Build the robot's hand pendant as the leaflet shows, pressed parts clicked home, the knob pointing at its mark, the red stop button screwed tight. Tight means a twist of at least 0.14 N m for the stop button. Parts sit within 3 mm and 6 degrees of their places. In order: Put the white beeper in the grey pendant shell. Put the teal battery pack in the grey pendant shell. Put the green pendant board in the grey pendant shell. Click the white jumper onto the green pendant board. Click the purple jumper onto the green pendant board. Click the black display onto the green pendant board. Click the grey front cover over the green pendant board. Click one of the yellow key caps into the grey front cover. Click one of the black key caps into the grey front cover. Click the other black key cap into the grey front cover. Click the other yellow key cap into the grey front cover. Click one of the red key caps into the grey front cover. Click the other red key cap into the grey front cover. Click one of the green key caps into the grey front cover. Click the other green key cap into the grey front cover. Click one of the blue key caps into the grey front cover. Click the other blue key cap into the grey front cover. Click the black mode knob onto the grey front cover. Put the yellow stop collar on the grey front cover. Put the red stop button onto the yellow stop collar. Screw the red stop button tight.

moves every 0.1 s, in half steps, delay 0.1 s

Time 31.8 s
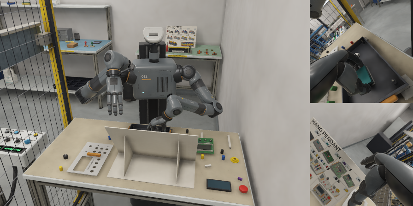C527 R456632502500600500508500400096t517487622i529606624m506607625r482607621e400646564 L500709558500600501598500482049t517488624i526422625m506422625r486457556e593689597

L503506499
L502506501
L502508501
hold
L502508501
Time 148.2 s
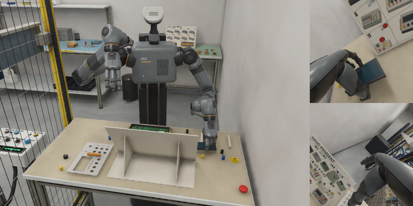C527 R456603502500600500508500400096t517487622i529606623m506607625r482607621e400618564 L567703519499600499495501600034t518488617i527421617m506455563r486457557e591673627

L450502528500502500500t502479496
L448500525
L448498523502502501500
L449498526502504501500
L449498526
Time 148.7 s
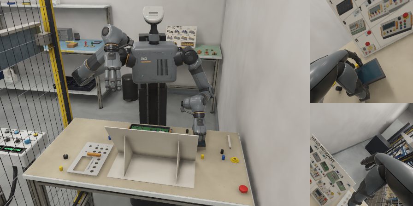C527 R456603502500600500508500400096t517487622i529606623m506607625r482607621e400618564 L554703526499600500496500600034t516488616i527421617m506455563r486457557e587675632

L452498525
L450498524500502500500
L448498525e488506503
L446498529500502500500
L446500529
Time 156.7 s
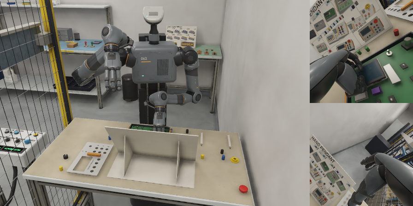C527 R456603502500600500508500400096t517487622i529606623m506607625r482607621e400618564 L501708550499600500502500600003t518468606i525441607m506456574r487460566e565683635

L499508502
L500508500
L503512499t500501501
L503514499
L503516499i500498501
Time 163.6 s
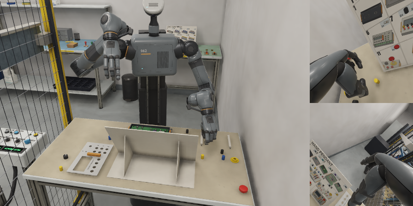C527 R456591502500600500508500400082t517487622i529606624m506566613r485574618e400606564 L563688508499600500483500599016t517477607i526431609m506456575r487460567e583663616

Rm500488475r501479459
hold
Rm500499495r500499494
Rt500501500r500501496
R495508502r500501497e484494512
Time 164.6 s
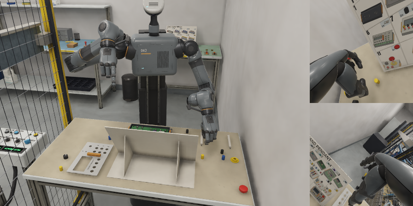C527 R450602505500600500503500400063t517492623i528599625m506544575r487540567e389603573 L564689508499600500483500599016t517477607i526431609m506456575r487460567e583662616

R447576522501512498500t500506501i500498500m500499500r500500499
R447580521500512500500t500503499i500497499r500500501
R449582521500512500500t500501498i500502498m500500501r500500501
R448580523500512500500i500498499
R448580523500510500500t500504499i500496499
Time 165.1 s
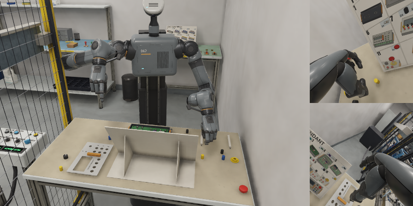C527 R436623511501600500492500400052t517500624i528593625m506544575r487540567e377608594 L563688508499600500483500599016t517477607i526431609m506456575r487460567e583663616

R453582523502510501500t500506496i500494497
R460584517502512501500t500507494i500493494
R465588511499512502500t500505493i500495493
R468592508499512502500t500504493i500496493
R470594504500512500500t500504493i500496493
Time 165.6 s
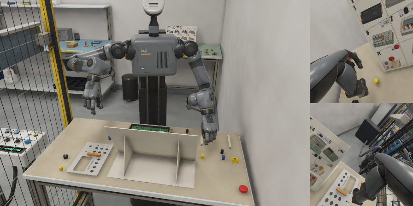C527 R424646516500600500482500402039t517509617i527583618m506544575r487540567e372614610 L563688508499600500483500599016t517477607i526431609m506456575r487460567e583663616

R472596499500512500500t500504493i500496493
R478596495500512500500t500505495i500496495
R484596493500512500500t500505497i500495497
R485594494500512500500t500505499i500495499
R486594496499512502500t500504499i500495499e515538505
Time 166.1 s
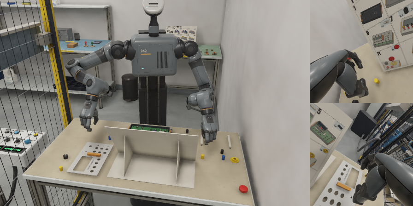C527 R418672515501600500471501404027t518516608i527576609m506544575r487540567e374624615 L563688508499600500483500599016t517477607i526431609m506456575r487460567e583663616

R486594498499512502500t500504499m500500499
R487588494500510500500t500509498i499492497m500500497r500500497
R489578491498510499500t500502500i500497500m500499500r500499500
R492556492t500502500i500498501m500500501r500500501
R497534497500504500500t500498501i500501502
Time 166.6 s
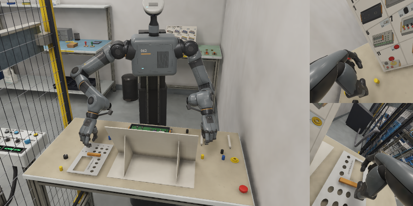C527 R415696513500600500461500408016t518523607i526569608m506543574r487540566e380635615 L563688508499600500483500599016t517477607i526431609m506456575r487460567e583663616

R498514499t500503499i500495499m500500499r500501499
Rt500501500i500499500m500501500r500501500
Ri500501500m500500501r500500501
R500500500m500500501r500500501
hold
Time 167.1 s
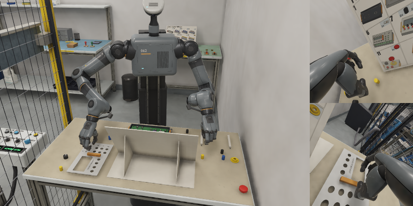C527 R414699512500600500460500408015t518524607i526568608m506544575r487541567e381637615 L563688508499600500483500599016t517477607i526431609m506456575r487460567e583663616

R500504500
R497506501t500501500i500499500
R497514501t500502500i500498500m500500499r500500499
R499522502t500501500i500499500m500500499
R501530503t500501500i500499500
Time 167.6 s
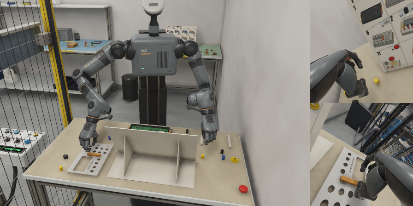C527 R414701513500600500460501408014t518525607i526568609m506544575r487541567e382638615 L563688508499600500483500599016t517477607i526431609m506456575r487460567e583663616

R499532502500502500500t500506498i499495498m500500498r500500498
R497528501t500502500i500498500m500500501r500500501
R496524500t500503499i500497499m500500499r500499500
R497518501t500498501i500501501m500500501r500500501
R499512502t500499500i500499500
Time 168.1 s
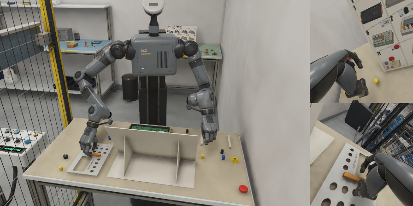C527 R413708513500600501460501409009t518529607i526564608m506544574r487540566e384641615 L563688508499600500483500599016t517477607i526431609m506456575r487460567e583663616

R502506501t500499501i500501501
hold
hold
R501500498
R501502498
R503508499t500501500i500499500
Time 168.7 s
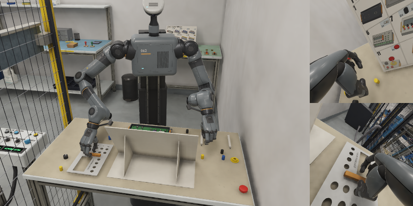C527 R414710513500600500460501409010t518528608i526565609m506544574r487541566e384642615 L563688508499600500483500599016t517477607i526431609m506456575r487460567e583663616

R504510502t499500500i500500501e501500498
R504512502t500503499i500498499
R502510501t500499500i500499500
R502508501t501502499i500497499
Rt501504499i500496499m500500497r500500497
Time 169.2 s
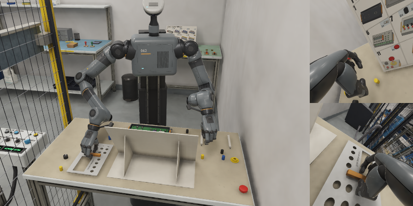C527 R414712513500600500460500409008t517529607i525563609m506544574r487541566e385643615 L563688508499600500483500599016t517477607i526431609m506456575r487460567e583663616

Rt500500501i500501500m500500501r500500501
Rt500500501i500499501m500500501r500500501
Rt499497501i499496501
Ri500496500
Ri500495500
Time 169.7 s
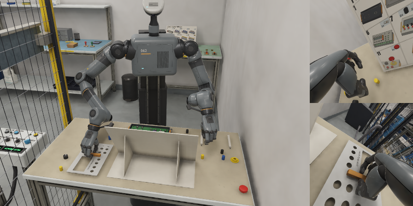C527 R414713513500600500460501409006t517529608i525559609m506544575r487541567e385643615 L563688508499600500483500599016t517477607i526431609m506456575r487460567e583663616

Rt500502499i500498499
Rt501509497i500494496m500500498r500500498
Rt502515494i499489493m500500497r500500497
Rt502516493i499487492m500500497r500500497
Rt503516493i499486491m500500497r500500497
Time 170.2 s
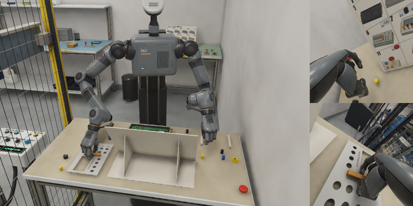C527 R414713513500600500460500409002t517532607i525557608m506544572r487541564e385643615 L563688508499600500483500599016t517477607i526431609m506456575r487460567e583663616

R500500500t503517493i499485491m500500497r500500497
R501502498t503517492i499484490m500500497r500500497
Rm500500497r500500497
R500502500500500500500t503518491i499483489m500500497
Rm500500497r500501497
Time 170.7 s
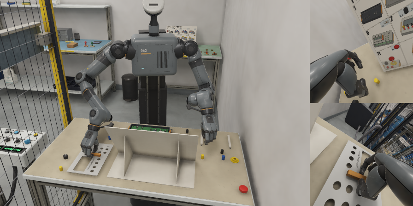C527 R414713513500600500460500409002t517532607i525557609m506544568r487541560e385643615 L563688508499600500483500599016t517477607i526431609m506456575r487460567e583663616

Rm500500497
hold
Rm500501498r500501499
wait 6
R500500500
R499496502
R499492502
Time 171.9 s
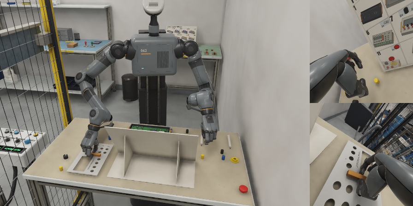C527 R414713513500600500460500409002t517532607i525557609m506545563r486542557e385643615 L563688508499600500483500599016t517477607i526431609m506456575r487460567e583663616

R500490500
R501488498
R501488498
R500492500
R500494500
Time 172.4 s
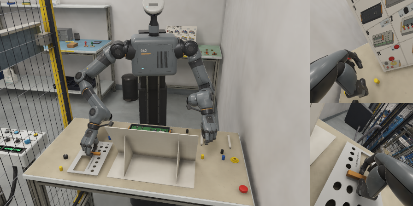C527 R414710513500600500460500409002t516532607i525557609m506545563r486542557e385642615 L563688508499600500483500599016t517477607i526431609m506456575r487460567e583663616

hold
hold
R500496500
hold
hold
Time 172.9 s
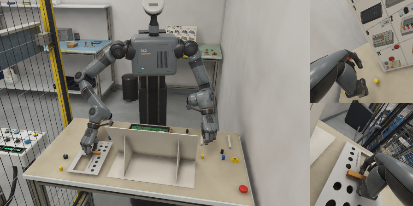C527 R414710513500600500460500409002t516532607i525557609m506545563r486542557e384642615 L563688508499600500483500599016t517477607i526431609m506456575r487460567e583663616

hold
R499496502497500501500
R499494502
R502492501496500500500
R502490501496500500500
R500490500496500500500
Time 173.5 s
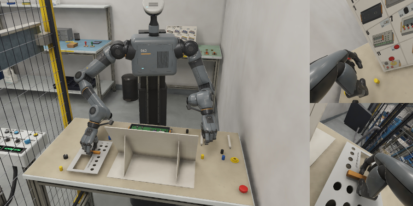C527 R414709513500600498460498409002t516532607i525557609m506545563r486542557e384642616 L563688508499600500483500599016t517477607i526431609m506456575r487460567e583663616

R500490500496500500500t504518491i499482487
R499492502496500500500
R499494502
R500494500497500501500
R500496500
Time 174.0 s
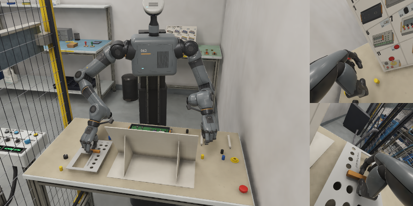C527 R414707513500600494460495409002t517532608i525557609m506545563r486542557e384642618 L563688508499600500483500599016t517477607i526431609m506456575r487460567e583663616

hold
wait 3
R498492505
R494486513502500501500
R493484521503494499500
R492486527501488498500
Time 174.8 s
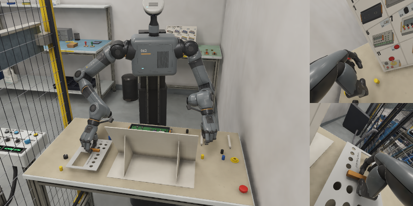C527 R413705514499600494460494409002t517532608i525557609m506545563r486542557e383641619 L563689508499600500483500599016t517477607i526431609m506456575r487460567e583663616

R493488530500484500500e476462524
R495490531500480500500
R497492531500478500500
R496494533500478500500
R494494533500478500500
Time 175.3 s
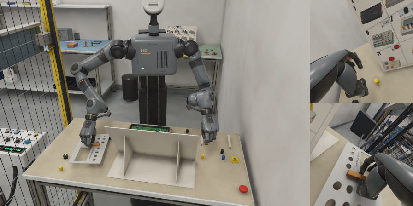C527 R412702522500600495475495403002t517532608i525557609m506545563r486542557e377631626 L563688508499600500483500599016t517477607i526431609m506456575r487460567e583662616

R493494532500478500500
R493496532500478500500
R494496533500478500500
R494496533500478500500
R494496533501480498500
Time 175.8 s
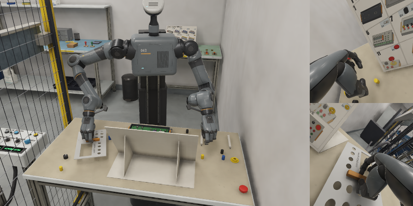C527 R410701531501600494495495400002t517532608i525556609m506545563r486542557e372620632 L563688508499600500483500599016t517477607i526431609m506456575r487460567e583662616

R494496533501480498500
R494496533502478501500
R497496531500478500500
R500496530500478500500
R505496533500478500500
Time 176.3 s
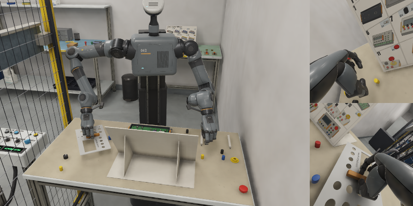C527 R408700540502600495515495401002t517532608i525556609m506545563r486542557e370608635 L563688508499600500483500599016t517477607i526431609m506456575r487460567e583662616

R512494532500478500500
R521494531500478500500
R526494531500478500500
R529494533500478500500
R530494535503480499500
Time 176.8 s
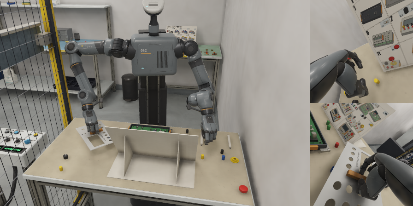C527 R412699548503600495536495407002t517532608i525556609m506545563r486542557e370601637 L563688508499600500483500599016t517477607i526431609m506456575r487460567e583662616

R530492535503478499500
R528492536500478500500
R530490535500478500500
R531492533500478500500
R536494527500478500500
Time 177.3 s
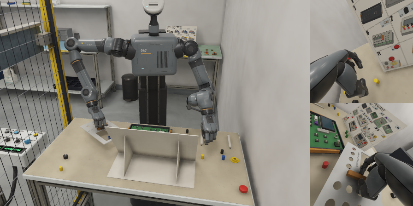C527 R420697558504600497554495416002t517532608i525556609m506545563r486542557e370594637 L563688508499600500483500599016t517477607i526431609m506456575r487460567e583662616

R541494520500478500500
R549496513501478498500
R553498508501480498500
R559498506500480500500
R565498507500478500500
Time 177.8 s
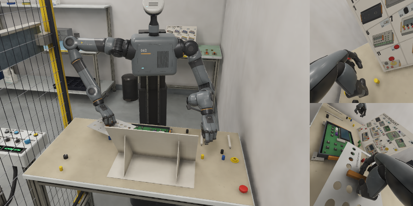C527 R432696563505600497570495429002t516532608i525556609m506545563r486542557e369592632 L563688508499600500483500599016t517477607i526431609m506456575r487460567e583662616

R563498506500478500500
R560500502500480500500
R561500500501480498500
R562498499501478498500
R562498499500478500500
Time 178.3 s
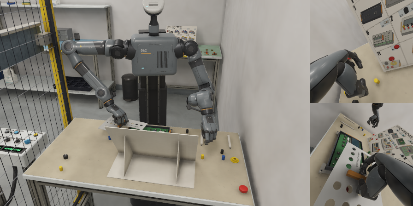C527 R449697565505600498583495444002t516532608i525556609m506545563r486542557e369596619 L563688508499600500483500599016t517477607i526431609m506456575r487460567e583662616

R564498498500480500500
R563498497500484500500
R563498497500490500500
R562498492
R561498490
